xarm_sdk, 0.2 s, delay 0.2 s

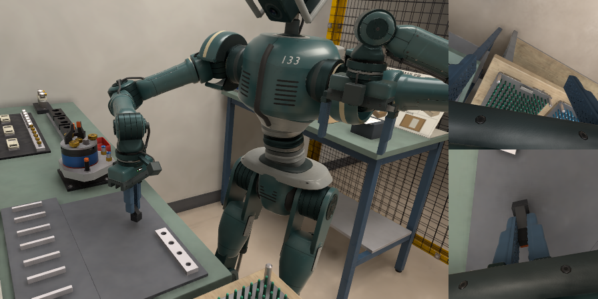R 465 -133 53, 0 0 -100, 97 23 0, 11. L 253 291 302, 0 0 -100, 0 100 0, 110. Base. Camera 934 519 536, -72 -58 -38, -64 76 6
right.set_servo_cartesian([464.6, -133.3, 52.9, -179.9, -0.1, 103.5])
right.set_gripper_position(87)
left.set_servo_cartesian([253.0, 290.8, 301.8, -179.9, 0.0, -179.9])
left.set_gripper_position(850)
base.move(0.0, 0.0, 0.0)

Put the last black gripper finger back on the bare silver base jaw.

right.set_servo_cartesian([452.6, -207.8, 106.3, -179.8, -0.1, 103.4])
right.set_gripper_position(2)
left.set_servo_cartesian([252.9, 290.9, 301.8, -179.9, 0.1, -179.9])
base.move(-0.1, 0.1, 0.0)
